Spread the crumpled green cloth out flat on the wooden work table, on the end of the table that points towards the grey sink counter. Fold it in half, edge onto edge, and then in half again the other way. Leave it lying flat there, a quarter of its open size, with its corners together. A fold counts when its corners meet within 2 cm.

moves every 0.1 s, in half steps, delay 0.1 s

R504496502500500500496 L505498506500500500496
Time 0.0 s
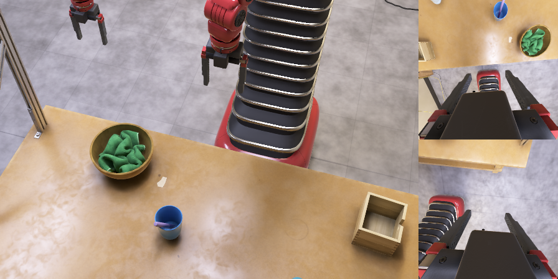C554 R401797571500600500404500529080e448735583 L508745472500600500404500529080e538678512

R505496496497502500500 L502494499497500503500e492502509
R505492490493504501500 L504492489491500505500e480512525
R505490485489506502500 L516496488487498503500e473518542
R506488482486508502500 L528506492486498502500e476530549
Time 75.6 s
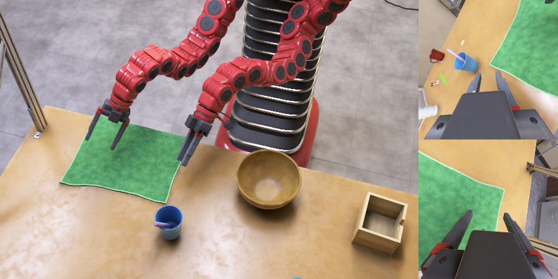C554 R411831490452578459413452510073e468804551 L477824467455565439466550579033e546798534

R594536530487554442500 L507506544548444540500
R578528523489544451500e535498486 L507506536540454531500
R565522518492536460500e548492479 L506504529532462525500
R558518516491532465500e553488478 L505504525528468523500
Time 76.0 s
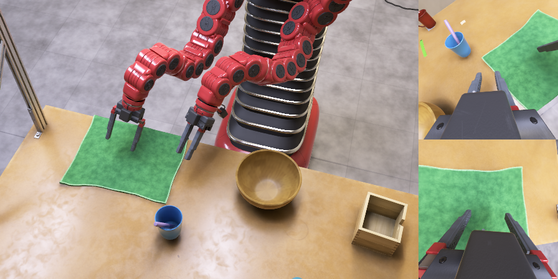C554 R427838494469588464411486543080e474806550 L478825475458572444431514571030e546797535

R544510512493524474500e541486486 L504502520520478517500
L503500513512488511500
hold
hold
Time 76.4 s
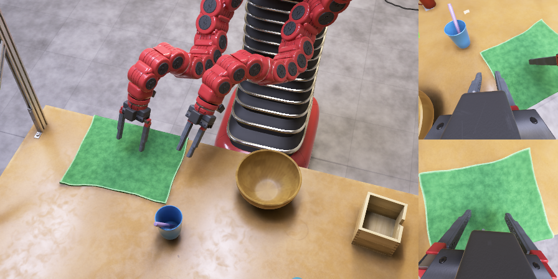C554 R434840496476590464416500554080e481804548 L479826477458574447422501562030e547797535

hold
L501496502500500500500
R504504502
R503520500e507510499
R504536499502498499500e514512501
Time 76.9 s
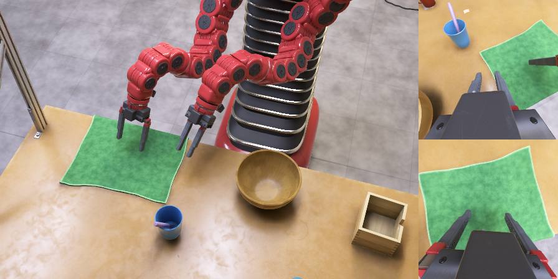C554 R434840496477590464416500554080e481804548 L478826477458574447422500562030e547796535

R504548499e517514501
R501546492498498501500e515514503
R491528468492500507500
R484510445487502509500
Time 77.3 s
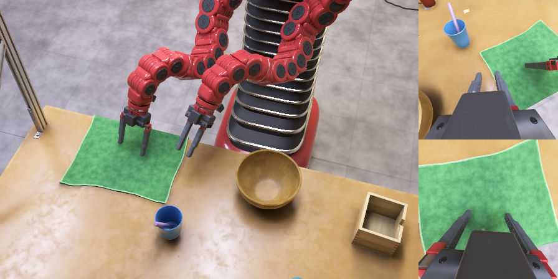C554 R434847496478591465416500554080e483806548 L478826477458574447422500562030e547797535

R479498426482502513500
R475498419481502514500
R474498417481502514500
R474498417479502513500
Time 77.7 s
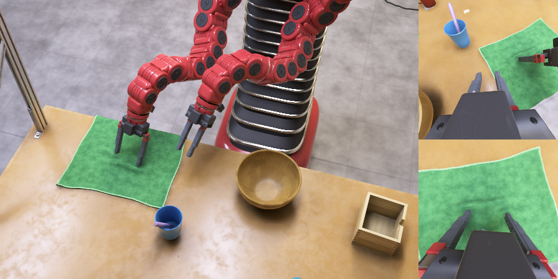C554 R431849486473587459416499554080e482806547 L478826477458574447422500562030e547797535

R475498419479502513500
R474498417478502514500
R472498418478504514500
R475498419478504514500
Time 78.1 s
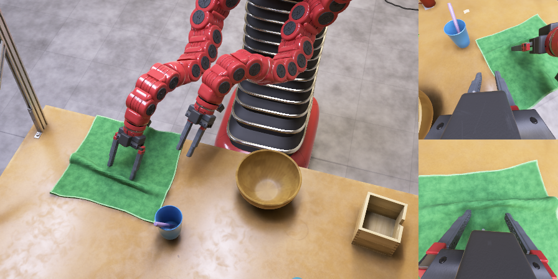C554 R426849473467581451417499555080e478806545 L478826477458574447422500562030e547797535

R475498419479502513500
R475498419481502514500
R473498420479502513500
R476498420479502513500
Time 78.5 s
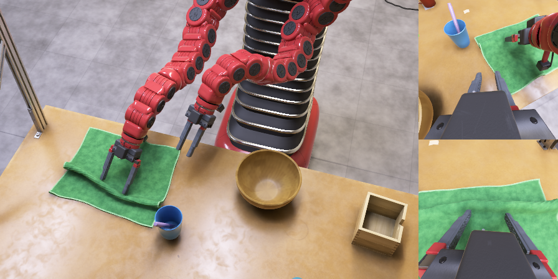C554 R422848460461572443418499557080e474804542 L478826477458574447422500562030e547797535

R473500420481502514500
R478498429484502512500
R486498454488502508500
hold
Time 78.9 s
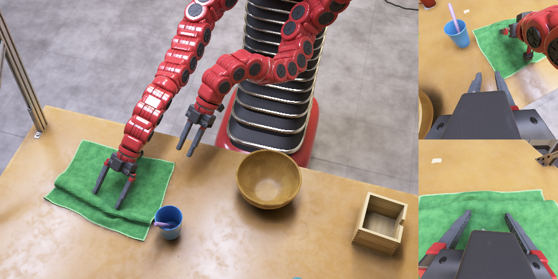C554 R418848447455563437418499557080e470798535 L478826478458574447422500562030e547797535

hold
R497498500
hold
hold
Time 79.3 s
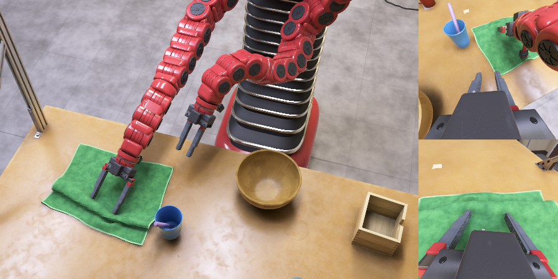C554 R417848444454561435418500558080e469796533 L478826478458574447422500562030e547797535

hold
R503498503
R506500513503502497500
R515500532508504493500 L501498502
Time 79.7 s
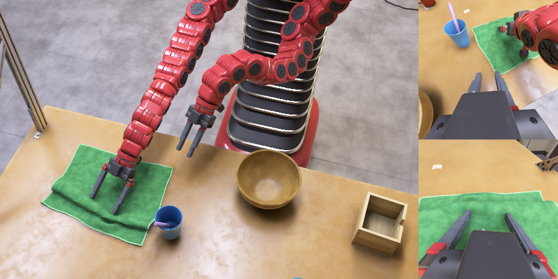C554 R417848444454560435418500558080e469796532 L479826477458574447422500562030e547797535

R523500551512508490500
R528500566516510488500
R532500570519512486500
R532502570519512486500
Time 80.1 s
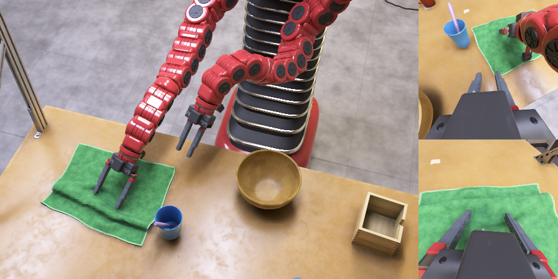C554 R419848449455565439420500560080e472801536 L478826477458574447422500562030e547797535

R532500570521512485500
R532502570521512485500
R528500563518510487500
R520500541
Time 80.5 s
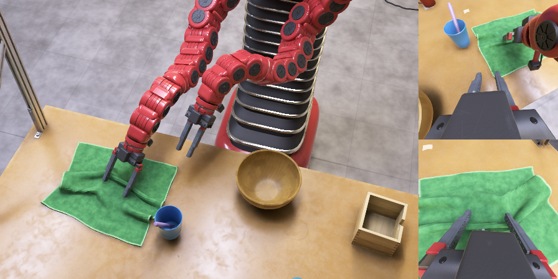C554 R424848460457575449424500565080e478804539 L478826477458574447422500562030e547797535

hold
R505500509
R503500503502502499500
R503500503
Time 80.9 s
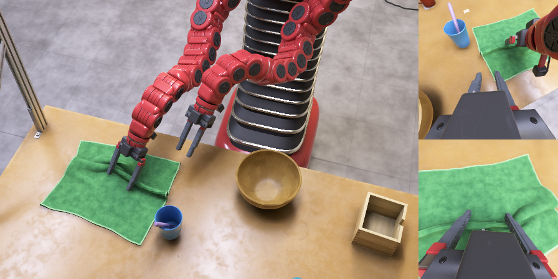C554 R427849465458578454426500567080e480805539 L478826477458574447422500562030e547797535

hold
R501498502
R499484496
R494470490
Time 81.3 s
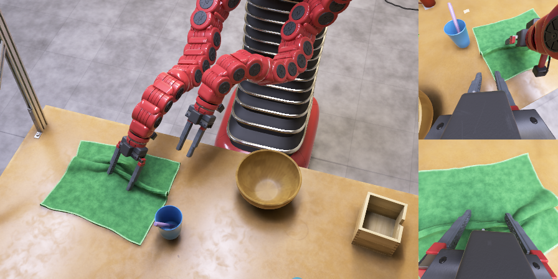C554 R427849466458579454426500567080e480804539 L478826477458574447422500562030e547797535

R487460482497496503500
R478460477491492508500
R468466472485488513500
R464472470482486516500
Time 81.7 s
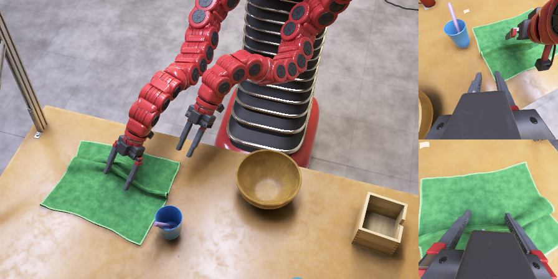C554 R425844463458578453425500566080e478801538 L478826477458574447422500562030e547797535

R470482478485490513500
hold
hold
hold
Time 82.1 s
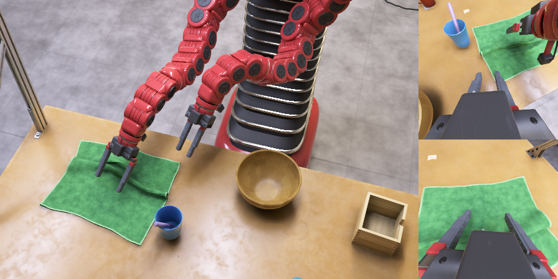C554 R420842459456571444421500562080e475802540 L478826477458574447422500562030e547797535

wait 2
L501496502
R503494500e495500497 Le496498498
R503494500500498500500e496504498 Le494502500
Re495510497 Le493506498
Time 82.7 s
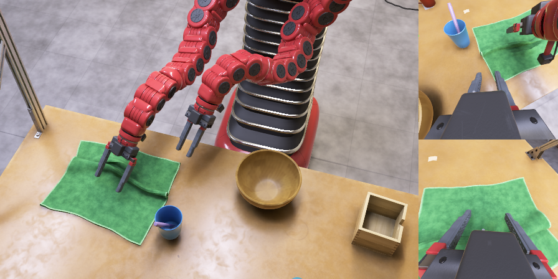C554 R419841459456570444421500562080e475803540 L478826477458574447422500562030e547796535

Re496514495 Le490510498
Re495516494 Le489512496
R501496502500500500500e495518494 L503494500e487514498
Re493520492 Le485516497
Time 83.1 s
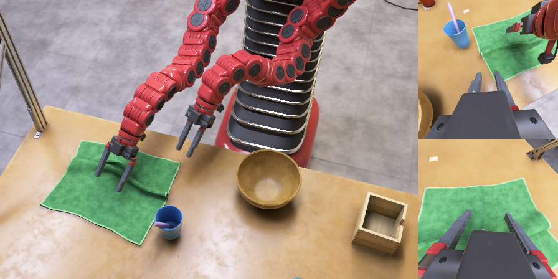C554 R420841459456570443421500561080e475805540 L478826477458574447422500562030e546798534

Re493522492 Le485518497
Re493520492 Le483518499
Re493520492 Le482518500
Re493518492 Le480516501
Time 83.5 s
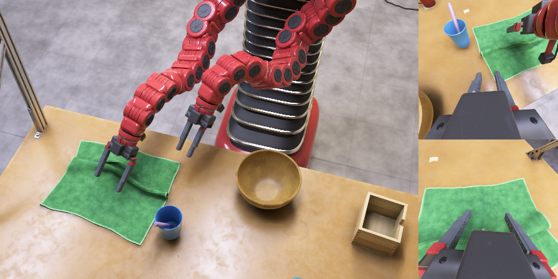C554 R419841459457570443421500561080e474808539 L478826477458574447422500562030e544801534

Re491518492 Le480516501
Re491516492 Le481516503
R503496500e492514494 Le480516504
R503498500e492514494 L501496502e481514503
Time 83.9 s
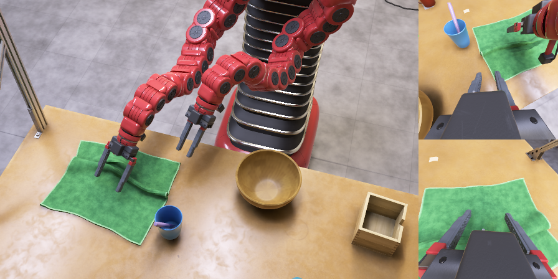C554 R419841459456570443421500561080e473812538 L478826477458574448422500562030e542803534

Re493510495 Le483512504
hold
Re496504498 L504500502e491506502
R501496502 Le493504501
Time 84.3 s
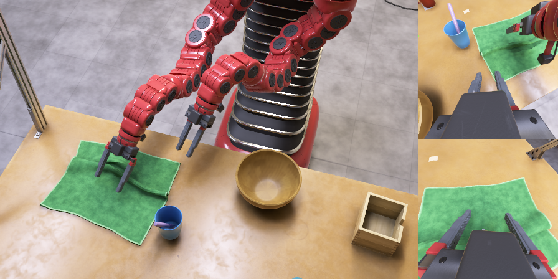C554 R419841459456570444421500561080e473814537 L478826477458574447422500562030e539805535

hold
hold
L501498502
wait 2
R501512502
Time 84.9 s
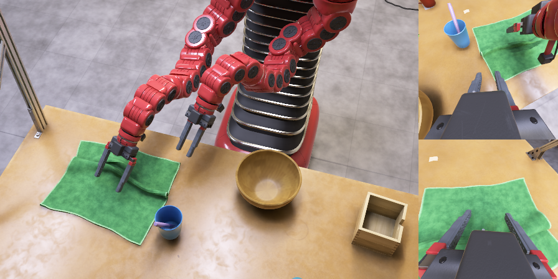C554 R419841459456570443421500561080e472814537 L478826477458574447422500562030e539806535

R503526503498500501500
R503538503
R503540500
R499528490497500503500
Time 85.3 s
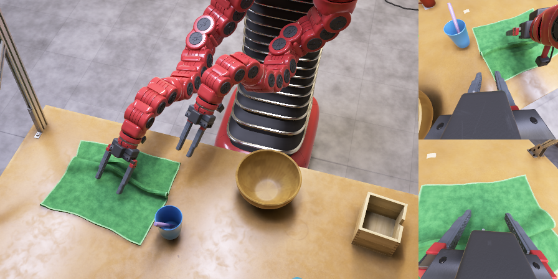C554 R419845459456570443421500561080e473817537 L478826477458574447422500562030e539806535

R497516479495498504500
R494504468494496505500
R493500464493496504500
R491500462493494504500
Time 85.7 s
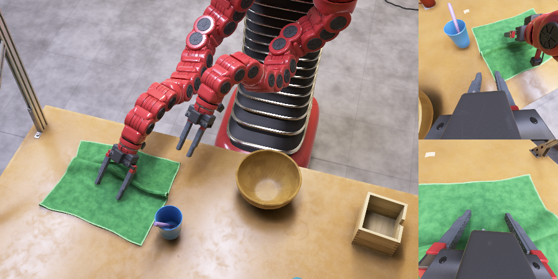C554 R418848456455568441420500560080e473819537 L478826477458574447422500562030e539806535

R493498464493496504500
R491498462491494505500
R493498464492494507500
R493498464
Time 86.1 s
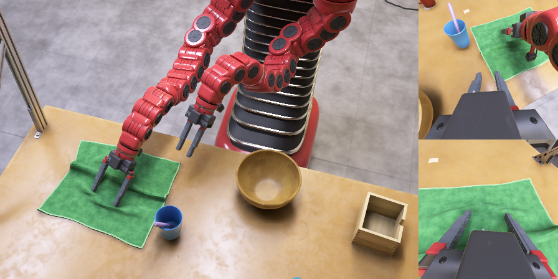C554 R417848450455564438419500558080e470817536 L478826477458574447422500562030e539806535

R493500464493496504500
R491498462493496504500
R491500462491494505500
R491498462494494505500
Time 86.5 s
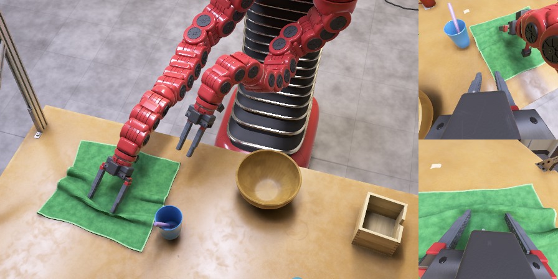C554 R415848443455561434417500556080e467814534 L478826477458574447422500562030e539806535

R491498468494494505500e482448482
R493498477
R498498489496498501500
R502498499
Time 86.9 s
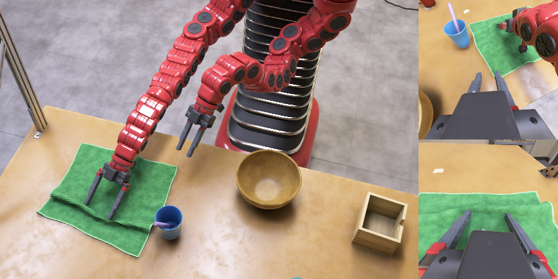C554 R413848438455557431416499554080e465807531 L478826477458574447422500562030e539806535

hold
hold
hold
R503480513
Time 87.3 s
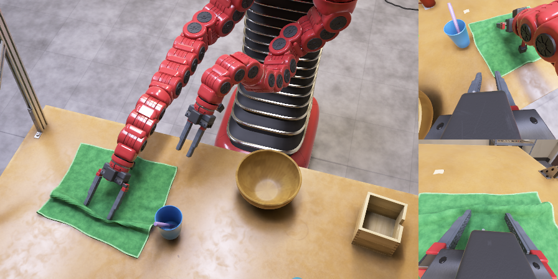C554 R413848438455557431416500554080e464807531 L478826477458574447422500562030e539806535

R506460529502500499500
R506452556507496496500
R505454580513492494500
R502472604522488489500
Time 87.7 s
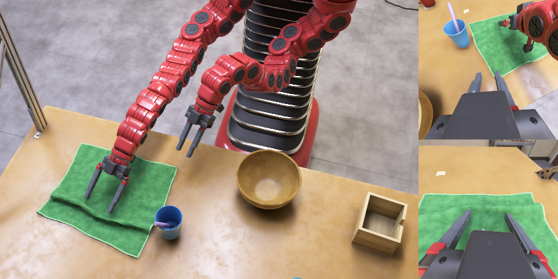C554 R414843443456559432416500554080e465809534 L478826477458574447422500562030e539806535

R502480619525484486500
R500490632529484485500e472492559
R502492638529482485500e469488559
R502494641531482484500
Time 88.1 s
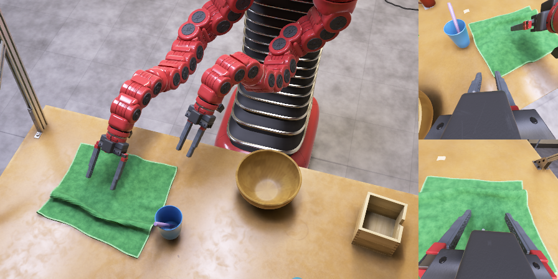C554 R414840462466569437412499547080e462811544 L478826477458574447422500562030e539806535

R502498638529482485500
R504512605524486488500
R505530567515492493500
R506544534
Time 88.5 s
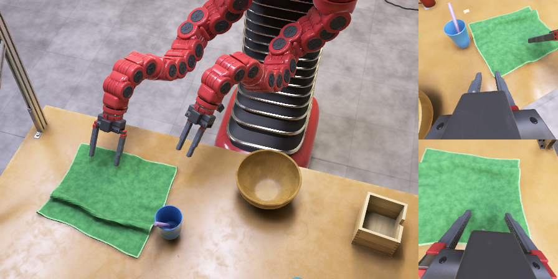C554 R414841482476579444408500539080e459811552 L478826477458574447422500562030e539806535

R510550523
R512534526503502500500
R517518535501504502500
R521504543500506500500e547520499
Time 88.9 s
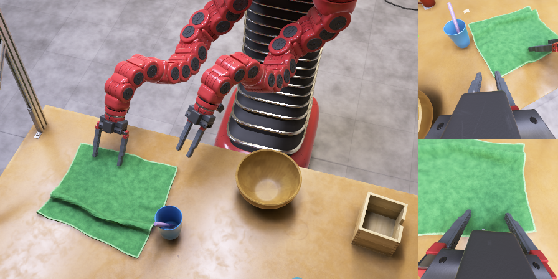C554 R415848486477581446408500539080e461816553 L478826477458574447422500562030e539806535

R524500546500508500500e552508500
R523500549502510499500
R523500549
R522500550503508500500
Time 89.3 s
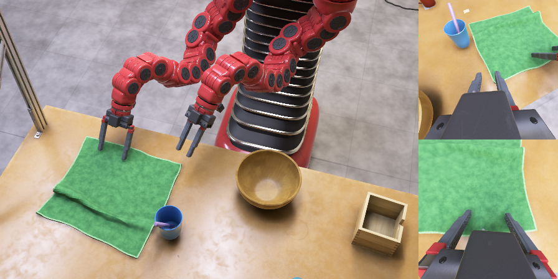C554 R418849492475580446409500542080e470819553 L478826477458574447422500562030e539806535

R521500546503508500500
R517500535
hold
hold
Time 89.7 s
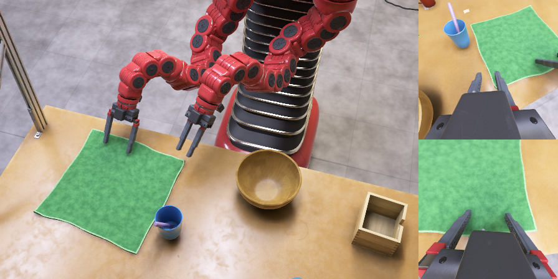C554 R422849499473581447411500546080e477820552 L478826477458574447422500562030e539806535

hold
hold
R500476500
R499454493500500503500
R496440474502492517500
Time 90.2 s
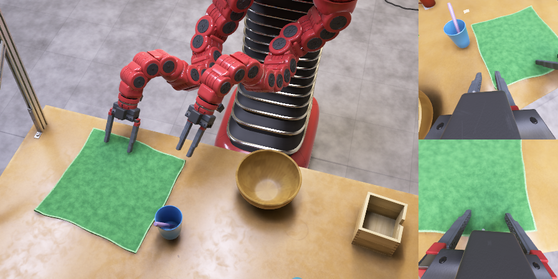C554 R422849500473581448411500546080e478820551 L478826477458574447422500562030e539806535

R493444456504480536500
R491458434507470554500
R490466418508462567500
R491474407507458573500
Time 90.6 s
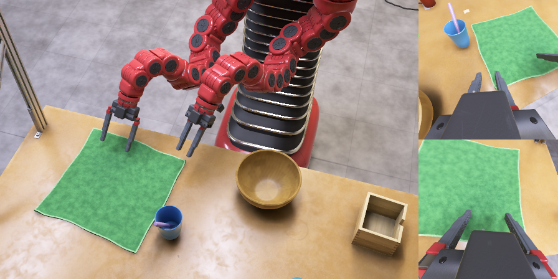C554 R421840494466578447409486539080e479816548 L478826477458574447422500562030e539806535

R492474402507456576500e540536479
R490476400507456579500e534538484
R492474399507456579500
R495476399507454579500
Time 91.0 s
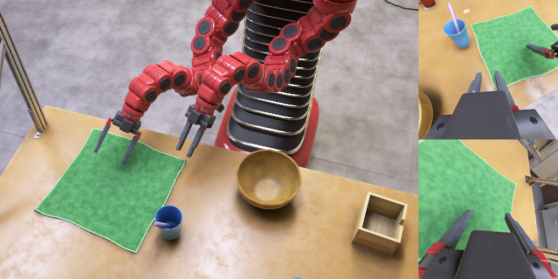C554 R418837479451565442415450516080e484821544 L478826477458574447422500562030e539806535

R496476400507454579500
R498478399507454579500
R498478399504454578500
R501478397504454578500
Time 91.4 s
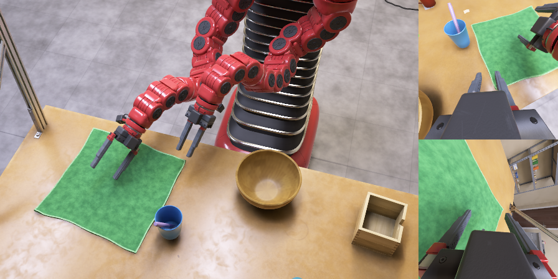C554 R417834462443546432442419494080e485826542 L478826477458574447422500562030e539806535

R502478404505456573500
R504480431502468554500
R504490465501480531500
hold
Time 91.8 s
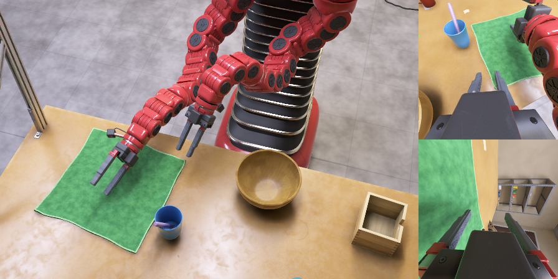C554 R416830447446527421480404481080e478828542 L478826477458574447422500562030e539806535

hold
hold
hold
hold
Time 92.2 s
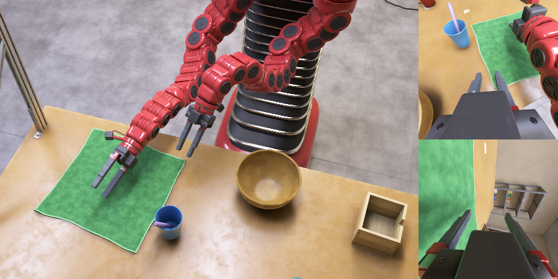C554 R416830445447524418487403480080e477829543 L478826477458574447422500562030e539806535

hold
hold
R501498502
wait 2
R502512496
R501526492
R502538487501500502500
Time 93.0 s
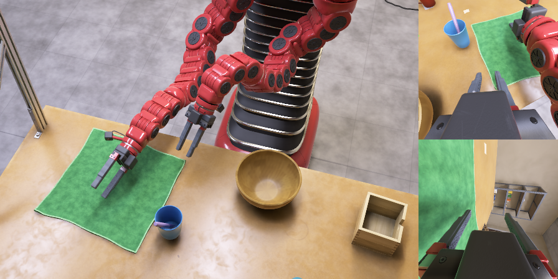C554 R416831445448524418487403481080e476829543 L478826477458574447422500562030e539806535

R501540486
R499526480
R495512475
R492502472500498500500
